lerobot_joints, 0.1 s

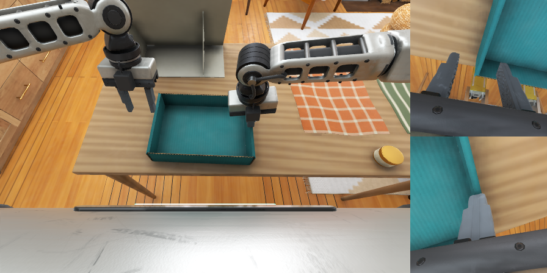R joints 77 31 -102 107 -109 87 -98, 375 -132 78, 0 -20 -98, -4 -98 20, 0. L joints 75 42 -86 101 91 -94 58, 385 168 142, -26 1 -97, -4 -100 0, 50. Torso joints 451. Base. Head 0 63. Camera 102 0 524, 45 0 -89, 0 -100 0
{"right_j1.pos": 76.8, "right_j2.pos": 31.4, "right_j3.pos": -102.2, "right_j4.pos": 107.2, "right_j5.pos": -108.6, "right_j6.pos": 86.6, "right_j7.pos": -98.2, "right_grip.pos": 0, "left_j1.pos": 75.2, "left_j2.pos": 41.6, "left_j3.pos": -86.1, "left_j4.pos": 101.4, "left_j5.pos": 90.8, "left_j6.pos": -94.2, "left_j7.pos": 57.9, "left_grip.pos": 45, "t1.pos": 450.9, "forward.pos": 0.0, "left.pos": 0.0, "turn_left.pos": 0.0, "pan.pos": 0.0, "tilt.pos": 63.0}

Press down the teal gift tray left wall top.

{"right_j1.pos": 76.0, "right_j2.pos": 31.3, "right_j3.pos": -102.8, "right_j4.pos": 106.2, "right_j5.pos": -109.5, "right_j6.pos": 85.6, "right_j7.pos": -98.7, "right_grip.pos": 0, "left_j1.pos": 75.1, "left_j2.pos": 41.4, "left_j3.pos": -86.2, "left_j4.pos": 101.0, "left_j5.pos": 90.8, "left_j6.pos": -94.2, "left_j7.pos": 57.7, "left_grip.pos": 45, "t1.pos": 450.4, "forward.pos": 0.0, "left.pos": 0.1, "turn_left.pos": 0.0, "pan.pos": 0.1, "tilt.pos": 63.0}
